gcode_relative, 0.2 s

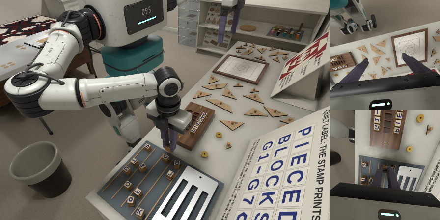R 440 -242 867, 0 0 -100, 100 10 0, 18. L 339 340 1037, 0 0 -100, 0 100 0, 128. Base. Camera 691 -540 1387, -49 56 -67, 77 63 -4

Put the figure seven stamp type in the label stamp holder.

T1 G91 G1 X-15.0 Y41.0 Z-0.1 A0.0 B0.0 C0.0 S10.2
